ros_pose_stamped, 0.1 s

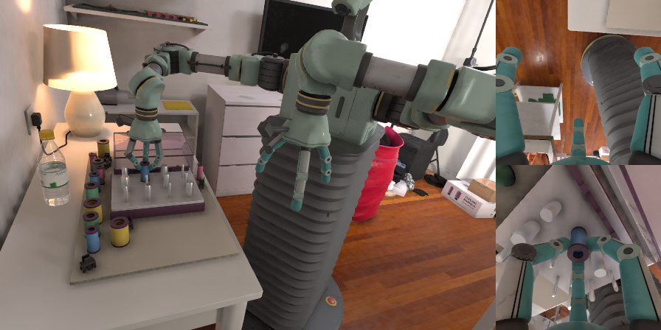R 428 -390 107, 2 -2 -100, -98 20 -3, 23, tips 0 -20 146, 18 9 146, -16 9 146. L 443 93 268, 0 0 -100, 0 -100 0, 142, tips 0 82 147, 71 -41 147, -71 -41 147. Base. Camera 950 280 553, -77 -46 -45, -56 81 14
right_pose: {position: {x: 0.4283, y: -0.3896, z: 0.1075}, orientation: {x: -0.631, y: 0.775, z: -0.015, w: 0.002}}
right_gripper: {position: 0.0229}
right_thumb: {thumb_x: 0.0000, thumb_y: -0.0203, thumb_z: 0.1459}
right_index: {index_x: 0.0175, index_y: 0.0094, index_z: 0.1461}
right_middle: {middle_x: -0.0158, middle_y: 0.0090, middle_z: 0.1461}
left_pose: {position: {x: 0.4429, y: 0.0927, z: 0.2682}, orientation: {x: -1.000, y: 0.000, z: 0.001, w: 0.001}}
left_gripper: {position: 0.1421}
left_thumb: {thumb_x: 0.0000, thumb_y: 0.0820, thumb_z: 0.1466}
left_index: {index_x: 0.0711, index_y: -0.0410, index_z: 0.1465}
left_middle: {middle_x: -0.0711, middle_y: -0.0410, middle_z: 0.1465}
base: {forward: 0.0000, left: 0.0000, turn_left: 0.000}

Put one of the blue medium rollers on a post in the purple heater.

right_pose: {position: {x: 0.4276, y: -0.3899, z: 0.1108}, orientation: {x: -0.632, y: 0.775, z: -0.015, w: 0.002}}
right_gripper: {position: 0.0262}
right_thumb: {thumb_x: 0.0000, thumb_y: -0.0223, thumb_z: 0.1459}
right_index: {index_x: 0.0195, index_y: 0.0104, index_z: 0.1461}
right_middle: {middle_x: -0.0178, middle_y: 0.0099, middle_z: 0.1461}
left_pose: {position: {x: 0.4431, y: 0.0926, z: 0.2682}, orientation: {x: -1.000, y: 0.000, z: 0.000, w: 0.000}}
